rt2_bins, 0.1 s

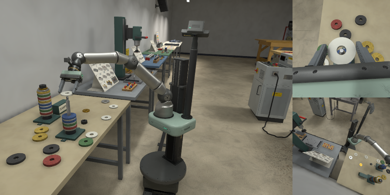R 774 -51 260, 56 47 -68, 65 -76 0, 67. Base. Camera 1170 996 601, -65 -69 -33, -74 67 3

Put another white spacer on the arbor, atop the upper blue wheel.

0 129 129 126 128 128 128 123 128 128 128
